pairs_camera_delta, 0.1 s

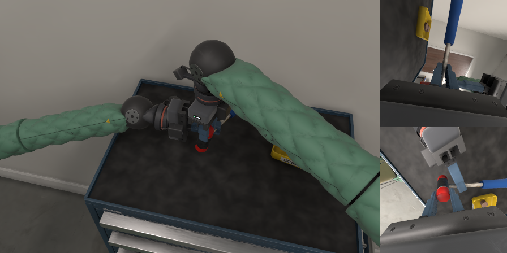R 42 10 837, 0 63 78, 48 -68 55, 29. L 65 3 892, 97 19 -15, 1 -65 -76, 11. Camera 817, 0 -64 -77

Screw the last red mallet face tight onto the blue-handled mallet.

R: position x=+1 y=+0 z=+0 rotation rx=-0.1 ry=+0.0 rz=+0.1 grip=-10 | L: position x=-2 y=-1 z=+1 rotation rx=+0.7 ry=+0.2 rz=-0.7 grip=-10
